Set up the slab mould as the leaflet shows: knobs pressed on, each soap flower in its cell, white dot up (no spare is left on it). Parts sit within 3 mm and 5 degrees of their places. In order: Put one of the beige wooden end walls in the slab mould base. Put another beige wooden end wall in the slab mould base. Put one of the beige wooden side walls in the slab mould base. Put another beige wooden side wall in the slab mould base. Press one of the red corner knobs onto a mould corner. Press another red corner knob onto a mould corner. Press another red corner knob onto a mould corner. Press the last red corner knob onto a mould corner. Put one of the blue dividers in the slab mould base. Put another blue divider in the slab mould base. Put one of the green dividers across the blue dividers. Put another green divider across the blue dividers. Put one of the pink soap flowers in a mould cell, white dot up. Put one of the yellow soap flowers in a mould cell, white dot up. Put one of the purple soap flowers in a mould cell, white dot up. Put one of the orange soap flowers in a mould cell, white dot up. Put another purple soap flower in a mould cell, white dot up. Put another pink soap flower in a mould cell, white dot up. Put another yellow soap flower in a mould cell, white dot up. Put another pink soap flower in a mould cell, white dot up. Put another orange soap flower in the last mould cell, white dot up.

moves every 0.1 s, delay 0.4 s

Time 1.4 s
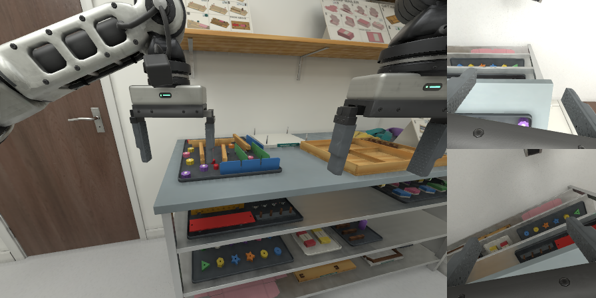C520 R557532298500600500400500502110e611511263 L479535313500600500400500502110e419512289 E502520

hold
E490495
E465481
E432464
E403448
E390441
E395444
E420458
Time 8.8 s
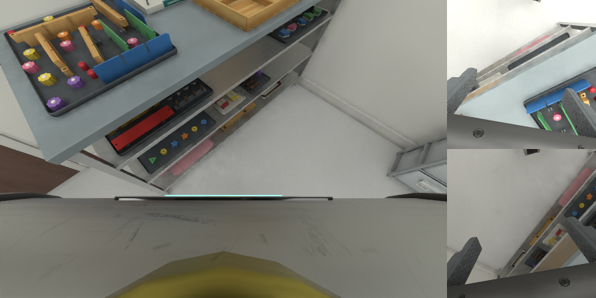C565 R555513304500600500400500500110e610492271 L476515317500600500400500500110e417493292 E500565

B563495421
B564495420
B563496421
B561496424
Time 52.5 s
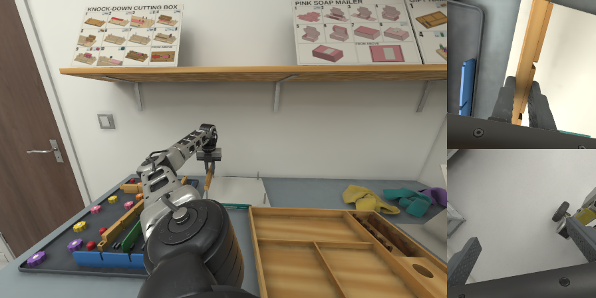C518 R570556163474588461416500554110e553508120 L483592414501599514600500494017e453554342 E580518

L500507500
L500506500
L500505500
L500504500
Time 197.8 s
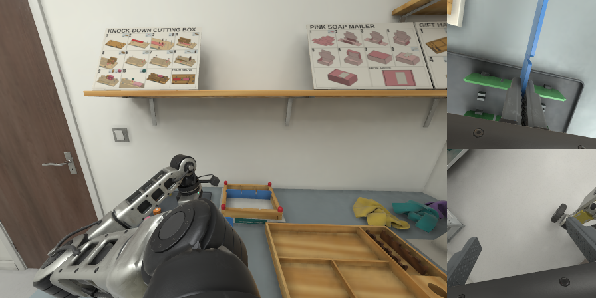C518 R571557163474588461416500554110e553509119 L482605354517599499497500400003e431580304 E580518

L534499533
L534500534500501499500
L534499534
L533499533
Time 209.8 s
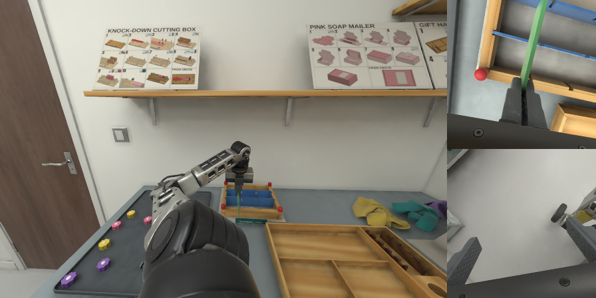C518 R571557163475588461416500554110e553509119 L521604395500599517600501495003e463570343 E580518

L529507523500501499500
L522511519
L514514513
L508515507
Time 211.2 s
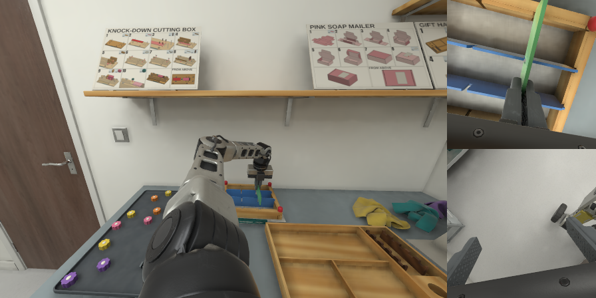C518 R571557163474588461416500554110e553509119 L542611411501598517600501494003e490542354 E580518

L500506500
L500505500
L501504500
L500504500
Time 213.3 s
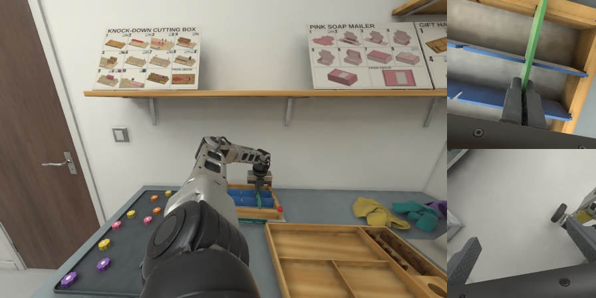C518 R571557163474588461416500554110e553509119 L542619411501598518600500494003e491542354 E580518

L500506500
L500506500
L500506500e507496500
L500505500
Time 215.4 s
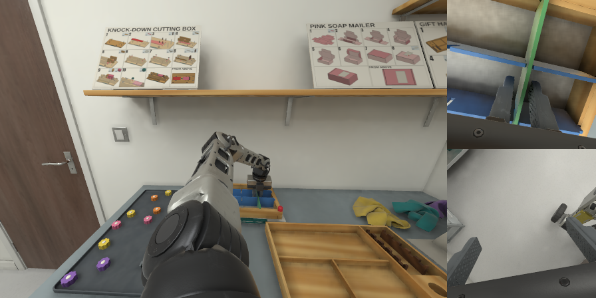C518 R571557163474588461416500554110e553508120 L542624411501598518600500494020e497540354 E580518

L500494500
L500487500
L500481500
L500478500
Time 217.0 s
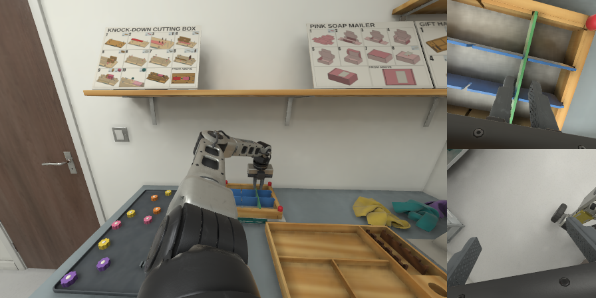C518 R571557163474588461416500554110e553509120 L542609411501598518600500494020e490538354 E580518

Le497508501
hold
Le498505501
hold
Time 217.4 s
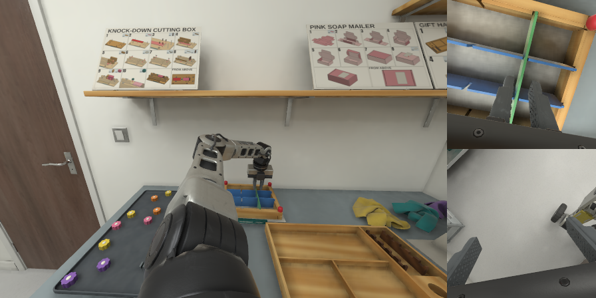C518 R570557163474588461416499554110e553509119 L542610411501598518600500494020e489541354 E580518

L500500500
Re501500500 Le499504500
hold
hold
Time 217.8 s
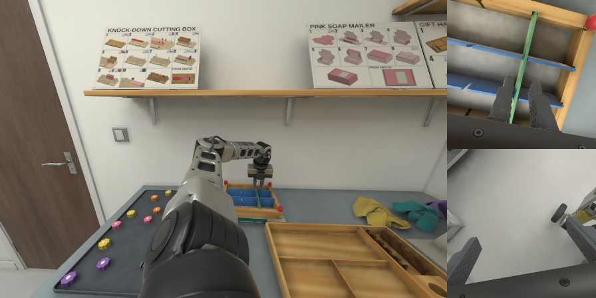C518 R571557163474588461416500554110e553509120 L542610411501598518600500494020e488543354 E580518

hold
hold
L491499495
L481499488
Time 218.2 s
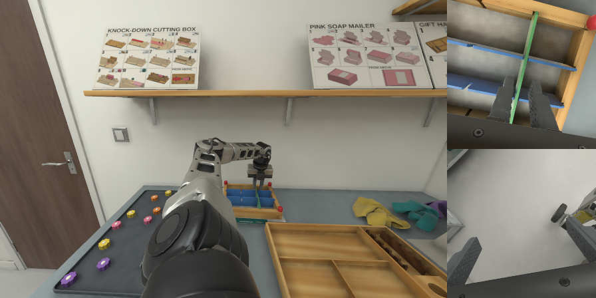C518 R571557163474588461416500554110e553509119 L542610411501598518600500494020e488545354 E580518

L473500482
L468500478
L464499477
L462499477
L462500477
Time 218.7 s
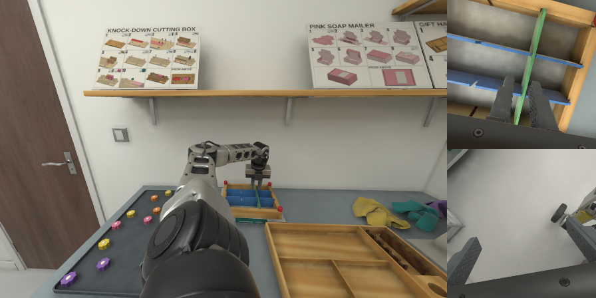C518 R571557163474588461416500554110e553509119 L535609406502598518600500494020e477553352 E580518

L462500477499499501500
L462501477
L462501476
L461501476
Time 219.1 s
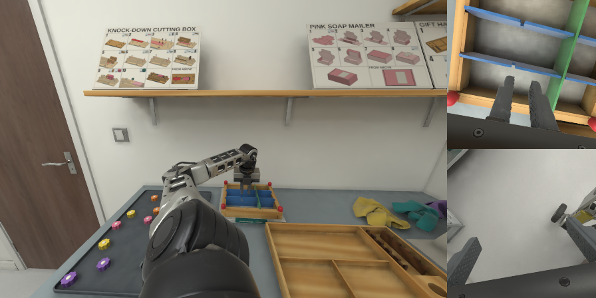C518 R571557163474588461416500554110e553509119 L519609396502598518600499494020e461568343 E580518

L461500476500499500500
L462500476e473506469
L462501477499499501500
L462501477
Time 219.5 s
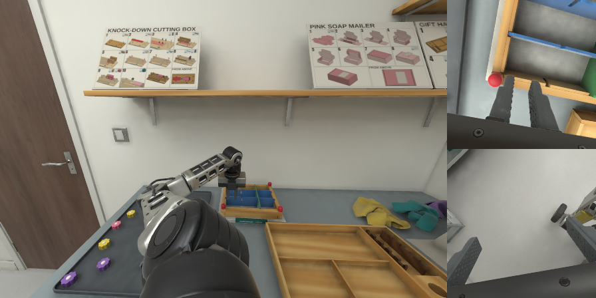C518 R571557163474588461416500554110e553509119 L504609387501598518600500495020e448575331 E580518

L463501477
L463504477
L463507478
L463508478e490510460
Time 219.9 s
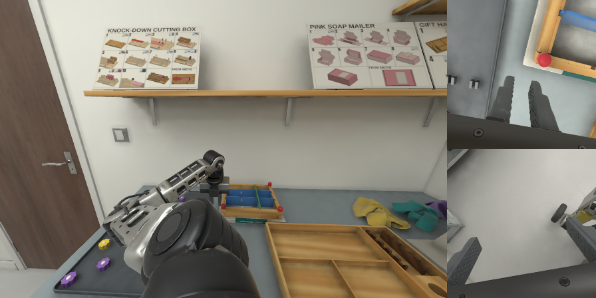C518 R571557163474588461416500554110e553509119 L485609375501598518600500496020e437578317 E580518

L463509478e496515459
L463511478500499500500e496510459
L464511478e494502460
L467509480e496499465
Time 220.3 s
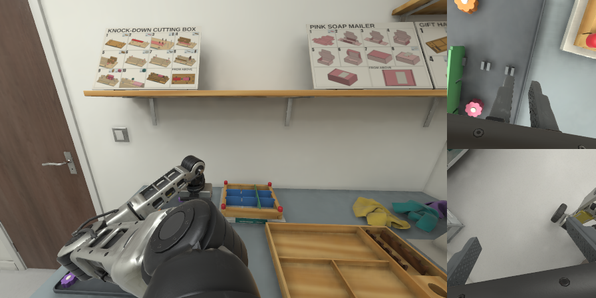C518 R571557163474588461416500554110e553509119 L471611367500598518600500496020e430581299 E580518

L471507484e502504472
L478507488e507510480
L485506491e506508487
L492503495e502503494
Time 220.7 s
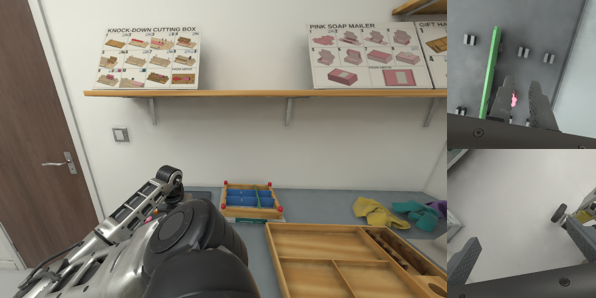C518 R571557163474588461416500554110e553509120 L454616356500598518600500497020e428583282 E580518

hold
hold
hold
L500506500
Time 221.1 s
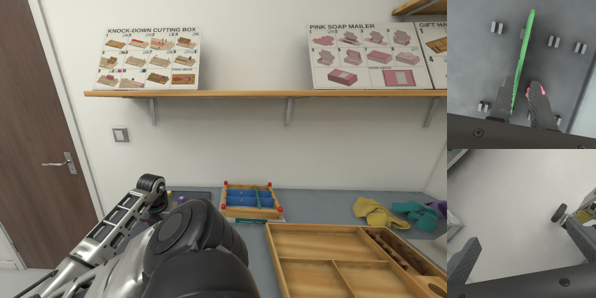C518 R571557163475588461416500554110e553509119 L447618352501598518600500497020e431587275 E580518

L500513500
L500518500
L500519500
L500516500
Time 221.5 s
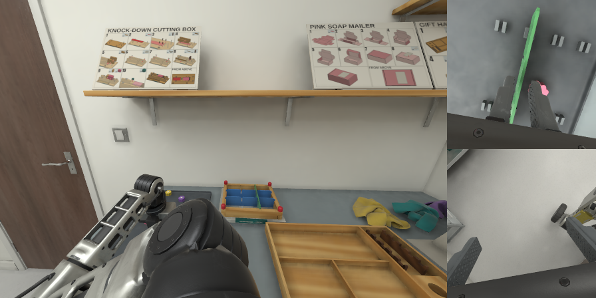C518 R571557163474588461416500554110e553509119 L446620352500598518600500497020e431587275 E580518

L500512500
L501506500
hold
hold
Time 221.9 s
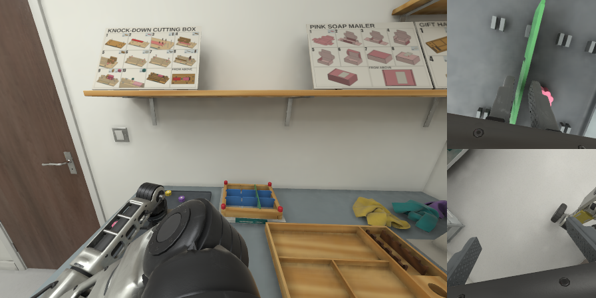C518 R571557163474588461416500554110e553509119 L446627352500598518600500497020e432589273 E580518

hold
L500500500500500500480
hold
hold
hold
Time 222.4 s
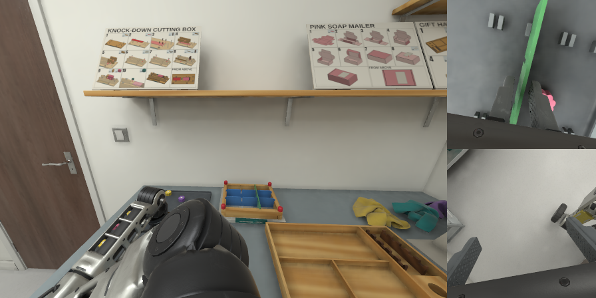C518 R571557163474588461416500554110e553509119 L447628352500598518600500497020e433590273 E580518

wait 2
L500489500
L500476501
L501466501
L503461503e492488516
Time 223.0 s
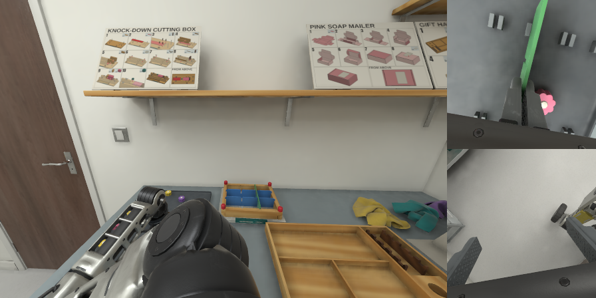C518 R571557163474588461416500554110e553509119 L447628352500598518600500497003e433590273 E580518

L514466511e495492527
L526477520
L532485526
L534488528
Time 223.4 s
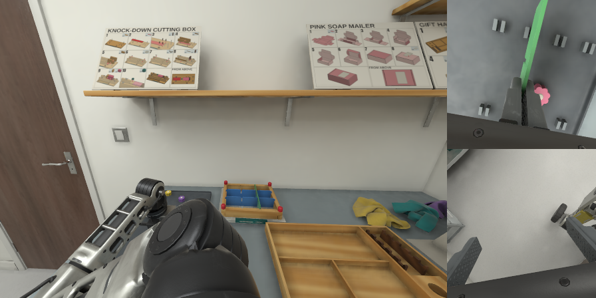C518 R571557163474588461416500554110e553509119 L447615352500598518600500497003e430585277 E580518

L535489528
L535490527
L535493527
L536496528500501500500
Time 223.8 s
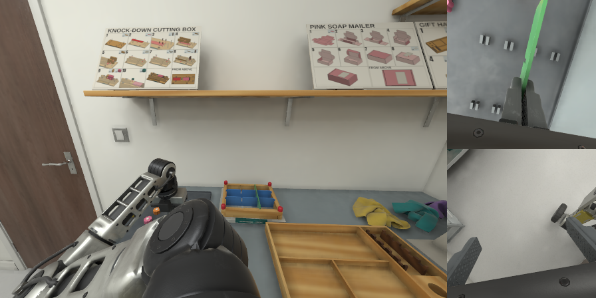C518 R571557163474588461416500554110e553509119 L460607363500598517600500497003e430583295 E580518

L536498528
L536500528
L536500527501501499500
L536499527
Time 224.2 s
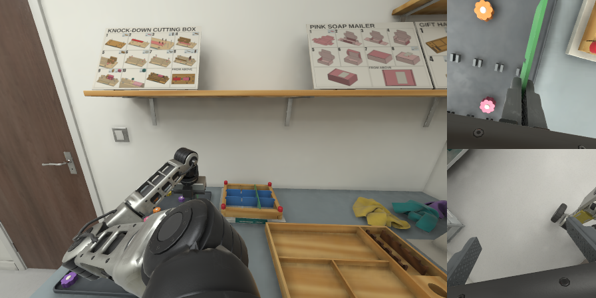C518 R571557163474588461416500554110e553509119 L475603375500599517600501497003e436580313 E580518

L537499528
L537500529501501500500
L536500529
L535499528
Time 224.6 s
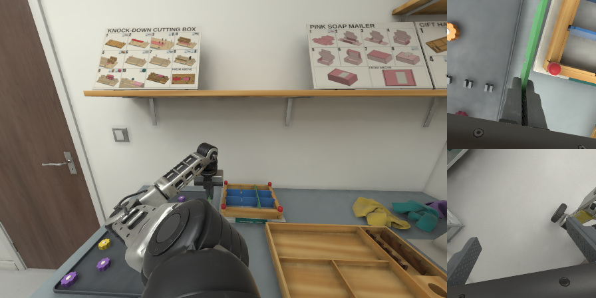C518 R571557163474588461416500554110e553509119 L489603386501599517600500496003e445576328 E580518

L535499528
L535501527500501500500
L531506524
L524510519
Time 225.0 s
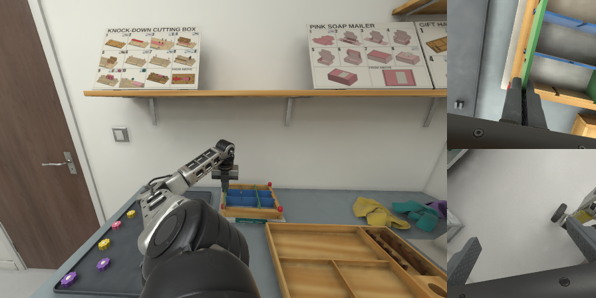C518 R571557163475588461416500554110e553509119 L505603398500598518600500495003e458569341 E580518

L515514512501501499500
L508515506
L503510503
hold
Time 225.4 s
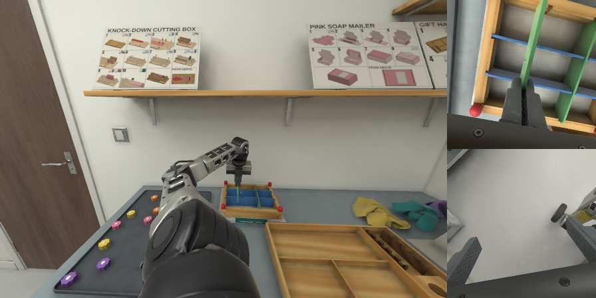C518 R571557163475588461416500554110e553509119 L519605410500599517600501494003e470560349 E580518

hold
hold
L500502499
L500504499499500500500
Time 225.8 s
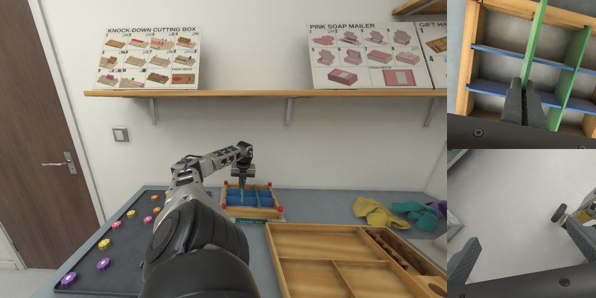C518 R571557163474588461416500554110e553509119 L522610413501598518600500494003e472559350 E580518

L500505499
L501505500
L500506500
L500505500
L500505500
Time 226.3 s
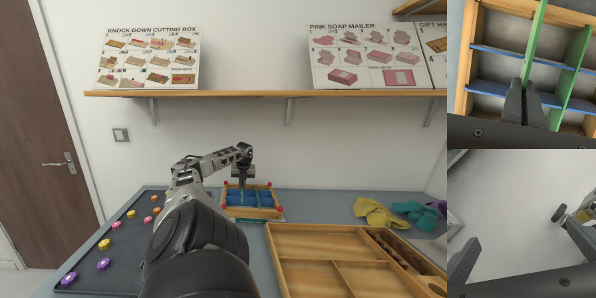C518 R571557163474588461416500554110e553509119 L522611412501599517600500493003e472559350 E580518

L500504500
L500504500
L500504500
L500504500
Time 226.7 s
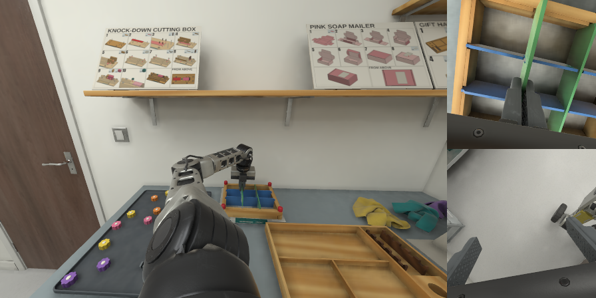C518 R571557163474588461416500554110e553509119 L522613412501599517600500493003e473559350 E580518

L500504500
L500503500
L500503500
hold
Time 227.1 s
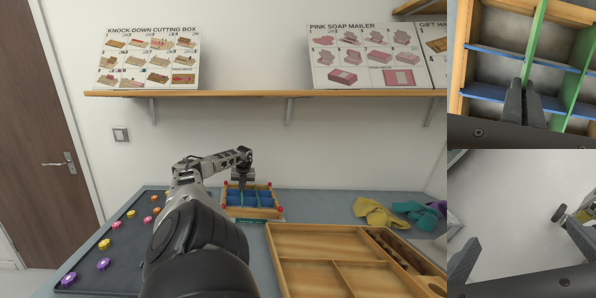C518 R571557163474588461416500554110e553509119 L522616412501599517600500493003e473559350 E580518

hold
hold
L500501500
L500502500
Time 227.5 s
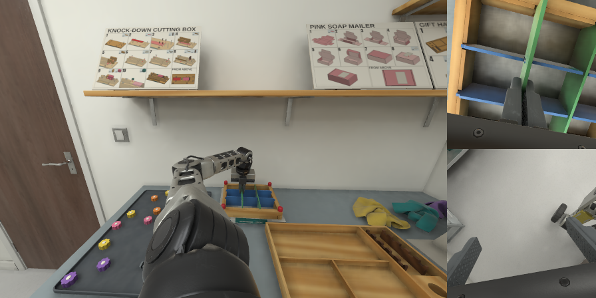C518 R571557163474588461416500554110e553509119 L522617412501599517600500493003e473559350 E580518

L500502500
L500502500
L500503500
L500503500
L500504500
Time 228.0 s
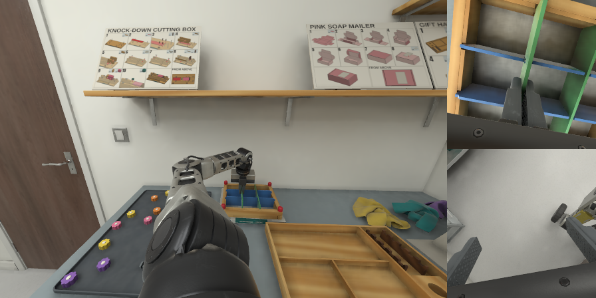C518 R571557163474588461416500554110e553509119 L522617412501599517600500493003e473559350 E580518

L500505500
L500505500
L500506500
L500506500
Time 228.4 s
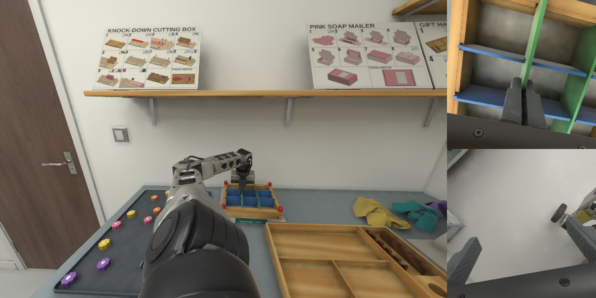C518 R571557163474588461416500554110e553509119 L522619412501598517600500493003e473559350 E580518

L500506500
L500505500
L500505500
L500504499
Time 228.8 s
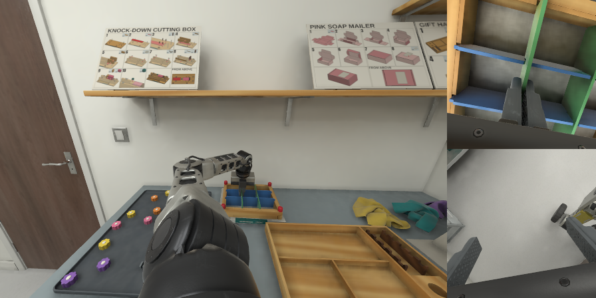C518 R571557163474588461416500554110e553509119 L522621412501599517600500493003e473559350 E580518

L500503499
L500502500
L500502500
hold
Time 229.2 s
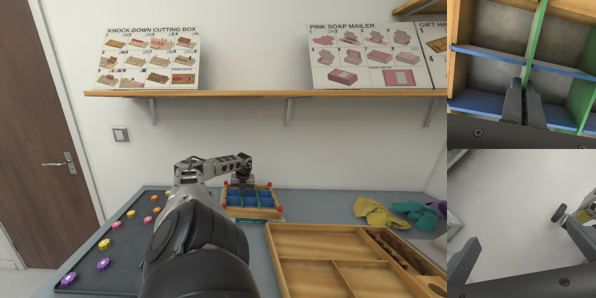C518 R571557163474588461416500554110e553509119 L522624412501599517600500493003e473559350 E580518

hold
L500502500500500500517
hold
hold
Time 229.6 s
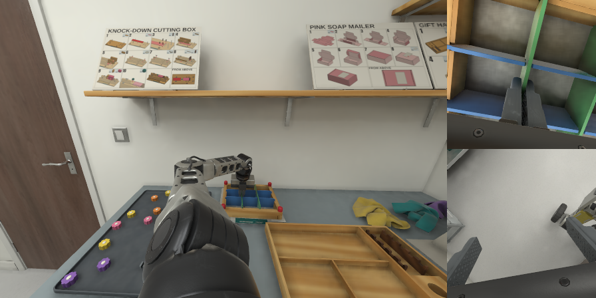C518 R571557163475588461416500554110e553509120 L522624412501598518600500493003e473559350 E580518

hold
L500500500
hold
hold
hold
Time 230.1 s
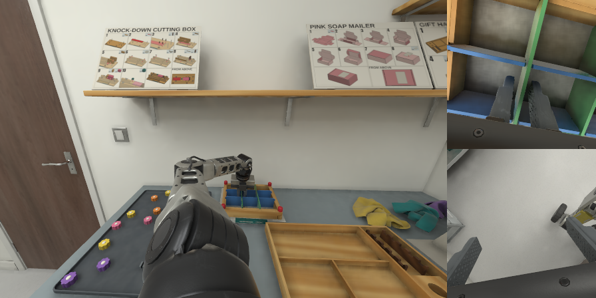C518 R571557163474588461416500554110e553509119 L522625412501598518600500494020e473559350 E580518

L500492500
L500483500
L499478500
L499477500
L499480500
L498486499499499500500
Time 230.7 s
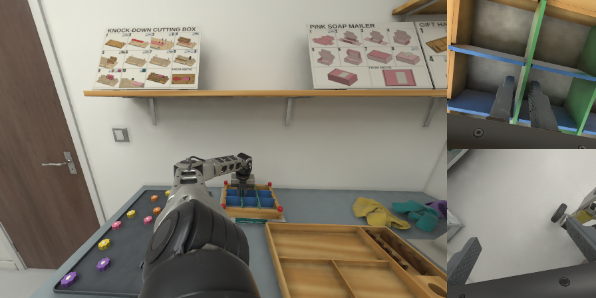C518 R571557163474588461416500554110e553509119 L523621412501598518600500493020e473559350 E580518

L489493497499496500500
L478497494500493500525
L465499491501489500500
L457499490501486500500
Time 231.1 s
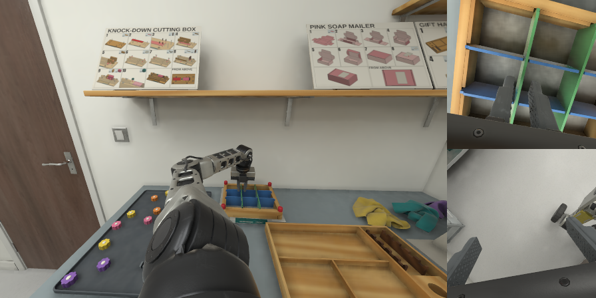C518 R571557163474588461416500554110e553509119 L522612412501598517600500494020e472559350 E580518

L454499489500485500500
L454499488500485501500
L454500488500485501500
L455500488500485501500
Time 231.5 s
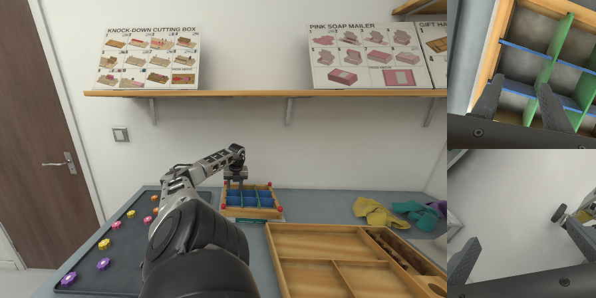C518 R571557163474588461416500554110e553509119 L506611408498598518599499513045e462567344 E580518

L455501488500485500500
L454503488501486500500
L454505487501486501500
L455506487500485501500
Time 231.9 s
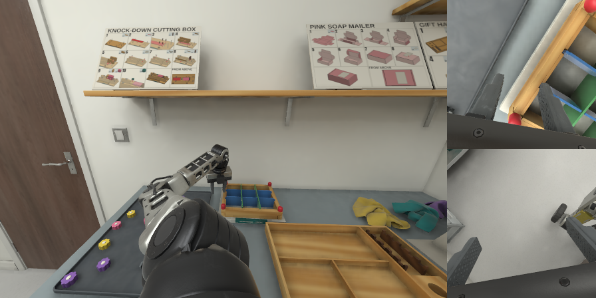C518 R571557163474588461416500554110e553509119 L488611403494598518595500532045e452573335 E580518

L456507488500485501500
L455507488500485501500
L455507487500485500500
L454507487500485500500
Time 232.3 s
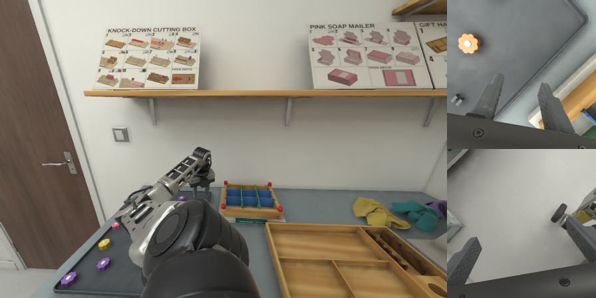C518 R571557163474588461416500554110e553509119 L468613397490598517585499552045e443577325 E580518

L454507487500485501500
L455506488500486501500
L455506488501486501500
L454506488501485501500
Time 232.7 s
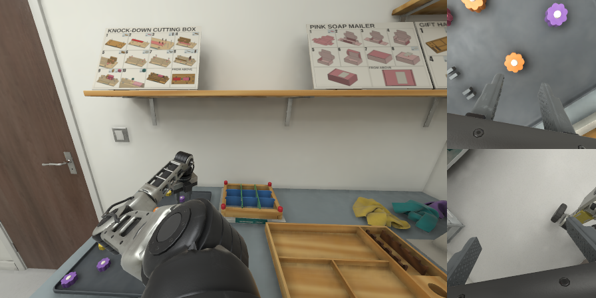C518 R571557163474588461416500554110e553509119 L448616392486598514571500570045e437579316 E580518

L454506487500485501500
L454506487500485501500
L455506488500485500500
L455507488500485500500e500502497
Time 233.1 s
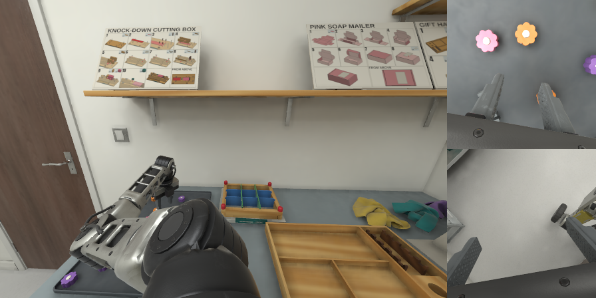C518 R571557163474588461416500554110e553509119 L428619386482598512554500584045e433579309 E580518

L455506488500486501500e503506500
L456506488500486501500e501500501
L460506489500487501500e499494503
L464505490500488501500
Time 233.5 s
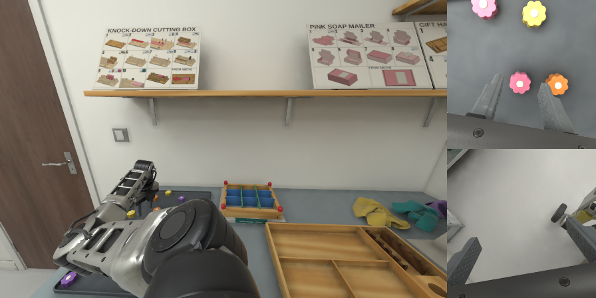C518 R571557163474588461416500554110e553509119 L405622379480598506530500595045e431578306 E580518

L472503492501491501500
L481502494501494501500
L490501497500497501500
hold
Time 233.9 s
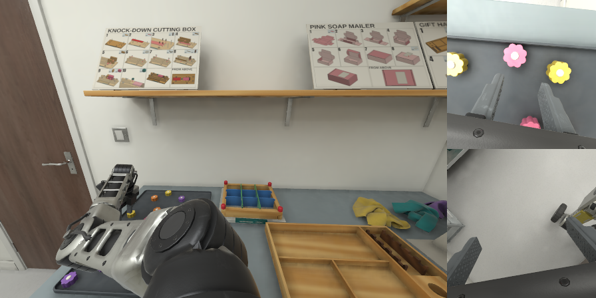C518 R571557163475588461416500554110e553509119 L390624375479598503513500599045e431576308 E580518

hold
hold
L500506500
L500512500
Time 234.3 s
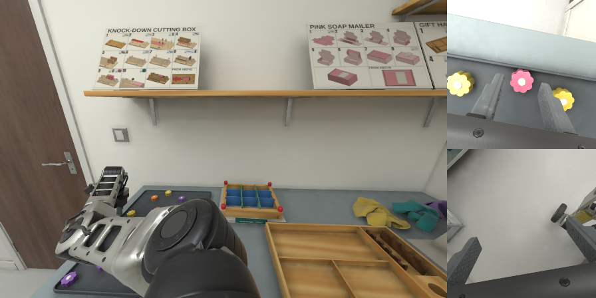C518 R571557163474588461416500554110e553509119 L384624373478597502508500600045e430574308 E580518

L500515501
L500515502
L501513501
L500510501
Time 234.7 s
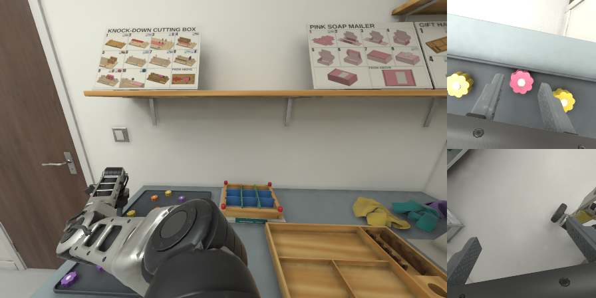C518 R571557163474588461416500554110e553509119 L384628373477597502508500600045e431575309 E580518

L500505500
hold
hold
hold
